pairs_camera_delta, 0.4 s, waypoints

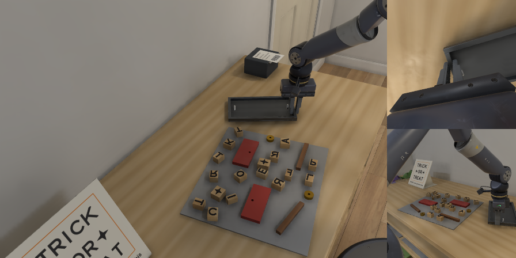R 367 -70 1202, 7 76 64, -99 1 10, 10. Camera 1553, -7 -77 -63

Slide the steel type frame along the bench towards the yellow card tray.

position x=+32 y=+45 z=-59 rotation rx=+0.1 ry=+11.0 rz=+8.9 grip=-10
